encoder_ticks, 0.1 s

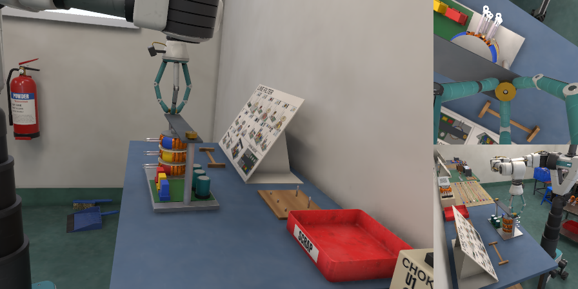R joints 84 32 -80 98 -95 97 171, 487 -48 193, 0 0 -100, 29 96 0, 21, tips 0 -17 198, 15 8 199, -16 8 199. Torso joints 409. Base. Camera 97 -971 373, 50 82 -27, 86 -50 9
3004,2411,1138,3157,969,3154,3999,21,0,-17,198,15,8,199,-16,8,199,409,0,0,2048

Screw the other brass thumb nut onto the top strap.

3010,2409,1132,3154,974,3151,3930,22,0,-18,198,16,9,199,-17,8,199,410,0,0,2048
